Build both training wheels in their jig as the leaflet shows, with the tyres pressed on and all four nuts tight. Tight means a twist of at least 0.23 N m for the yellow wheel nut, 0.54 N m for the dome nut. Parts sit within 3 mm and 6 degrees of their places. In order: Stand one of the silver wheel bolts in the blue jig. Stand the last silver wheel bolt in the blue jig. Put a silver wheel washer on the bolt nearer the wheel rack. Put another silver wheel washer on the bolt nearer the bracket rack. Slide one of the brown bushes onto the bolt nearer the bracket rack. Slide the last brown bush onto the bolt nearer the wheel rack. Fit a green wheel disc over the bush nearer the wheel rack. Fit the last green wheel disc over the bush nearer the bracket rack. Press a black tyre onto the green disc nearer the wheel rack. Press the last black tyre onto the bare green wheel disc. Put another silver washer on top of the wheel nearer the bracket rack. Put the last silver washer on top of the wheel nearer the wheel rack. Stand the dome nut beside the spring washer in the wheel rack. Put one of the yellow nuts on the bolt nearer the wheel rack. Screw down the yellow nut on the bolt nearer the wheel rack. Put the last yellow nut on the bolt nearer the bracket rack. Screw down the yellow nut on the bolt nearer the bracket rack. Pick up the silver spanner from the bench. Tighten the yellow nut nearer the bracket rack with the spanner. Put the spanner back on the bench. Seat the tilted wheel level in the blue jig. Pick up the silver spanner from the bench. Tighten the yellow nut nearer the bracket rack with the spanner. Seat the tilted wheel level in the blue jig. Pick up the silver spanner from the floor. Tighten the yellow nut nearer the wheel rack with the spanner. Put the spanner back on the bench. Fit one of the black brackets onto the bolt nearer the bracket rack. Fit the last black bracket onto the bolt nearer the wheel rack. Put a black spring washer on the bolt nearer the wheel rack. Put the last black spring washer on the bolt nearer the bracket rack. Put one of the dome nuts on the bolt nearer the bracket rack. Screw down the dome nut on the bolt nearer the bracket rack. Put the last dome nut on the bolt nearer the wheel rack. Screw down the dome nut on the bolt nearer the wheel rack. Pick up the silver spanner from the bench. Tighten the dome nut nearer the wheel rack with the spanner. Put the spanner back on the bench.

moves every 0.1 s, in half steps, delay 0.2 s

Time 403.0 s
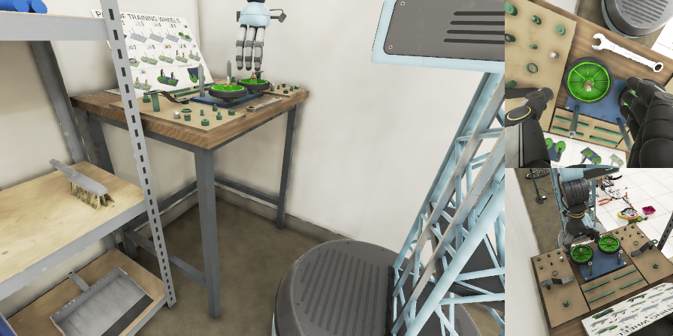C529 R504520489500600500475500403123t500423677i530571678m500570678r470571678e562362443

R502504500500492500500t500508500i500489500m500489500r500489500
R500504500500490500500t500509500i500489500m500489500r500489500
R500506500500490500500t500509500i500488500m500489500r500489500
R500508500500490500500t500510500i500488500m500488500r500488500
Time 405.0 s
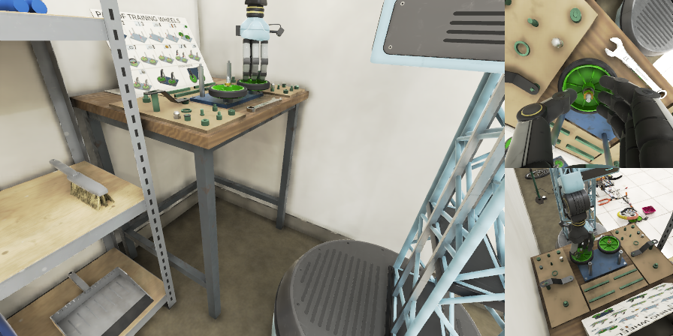C529 R504530489500600500507500400035t500468676i530526678m500526678r470526678e562368450

Rt500502500i500497500m500498500r500497500
Rt500505500i500495500m500494500r500495500
Rt500505500
Rt500505500i500495500m500495500r500495500
Rt500505500i500495500m500494500r500495500
Rt500505500i500495500m500494500r500495500
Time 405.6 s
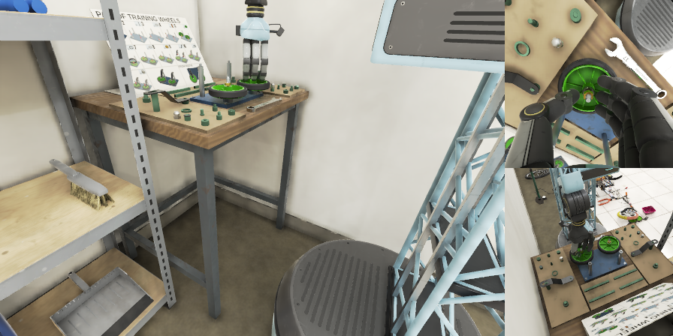C529 R504530489500600500507500400025t500473676i530522678m500521678r470522678e562368450

Rt500505500i500495500m500494500r500495500
Rt500505500i500495500m500494500r500495500
Rt500505500i500495500m500499500r500495500
Rt500499500i500495500m500500499r500495500
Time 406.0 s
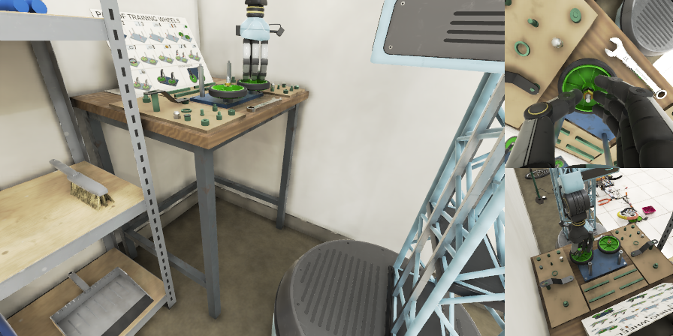C529 R504530489500600500507500400015t500478676i530516678m500516679r470517678e562368450

Rt500499500i500494500r500495500
Ri500494500r500495500
Rt500501500i500498500r500498500
Rt500504499i500500499m500497499r500500499
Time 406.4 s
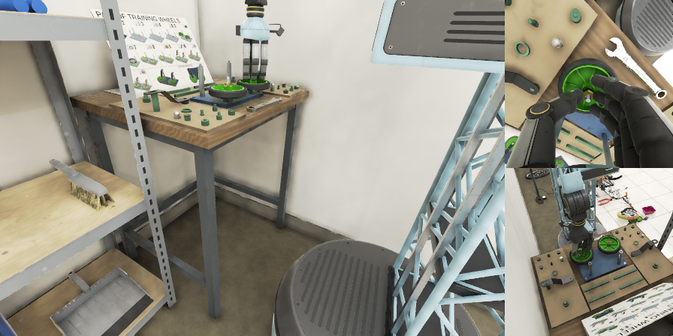C529 R504530489500600500507500400016t500478676i530510678m500517678r470511678e562368450

Rt500507498i500499499m500496499r500499499
Rt500509497i500498498m500495498r500498498
R500500500500514500500m500494498r500498499
R500500500500552500500i500498499m500493498r500498499
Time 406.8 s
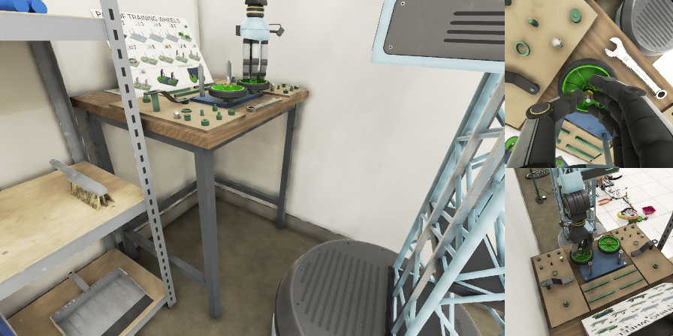C529 R504530489500600500507500400014t500480676i530508678m500517678r470509677e562368450

R498500500500586500500m500492498
R498500500500602500500t500505498
R500500500502604500500
R500500500502602500500
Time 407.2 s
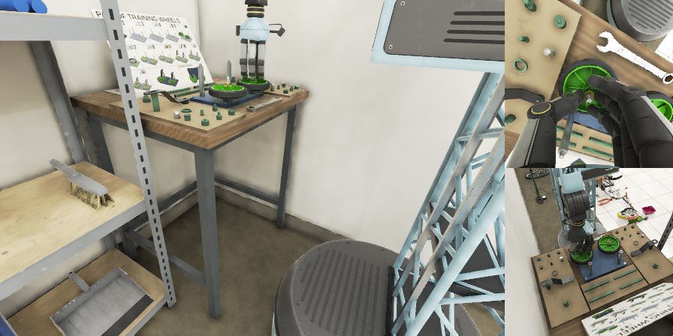C529 R504530489500600499466500406013t500482675i530506676m500517679r470507676e556367447

R500500498500602500500
R500500500500602500500e451496468
R500500500500604500500
R498500498500602498500
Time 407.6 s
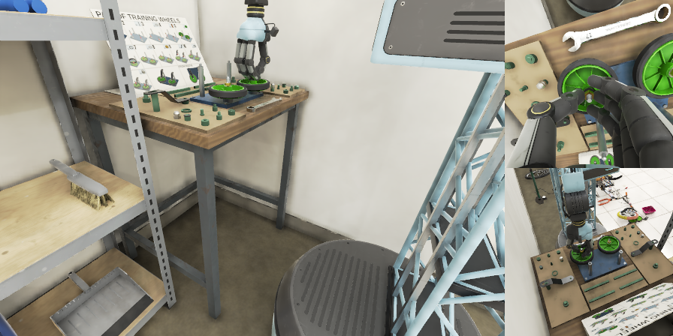C529 R504530489499600500412499453013t500481675i530506676m500517679r470507676e547365440

R500500498500602498500
R500500500500602500500
R500500500500604500500
R502500500500602500500
